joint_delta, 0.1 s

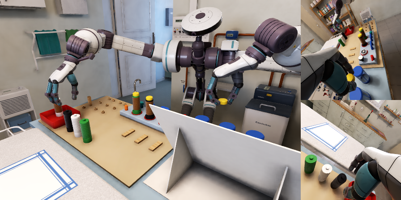R joints -19 120 58 89 80 -62 47, 865 -474 165, 0 0 -100, 96 -28 0, 54, tips 21 20 153, 30 95 155, 5 95 154. L joints 132 51 -75 92 116 -79 -35, 761 194 215, 0 0 -100, -21 98 0, 21, tips 21 -38 153, 29 -79 154, 6 -80 154. Torso joints 281. Base. Camera 1444 192 479, -85 -36 -38, -38 92 -2

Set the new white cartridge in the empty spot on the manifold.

R490540500489505506526500t500500500i500499500m500500500 L500500500500500500500485t503478493i499517494m501507497 B500500500
